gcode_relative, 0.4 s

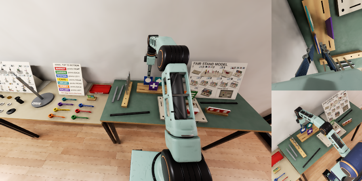R 674 65 138, 0 0 -100, -100 5 0, 25. Base. Camera 0 140 618, 70 4 -72, 6 -100 0

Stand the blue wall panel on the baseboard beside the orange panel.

G91 G1 X-1.2 Y-0.3 Z-18.9
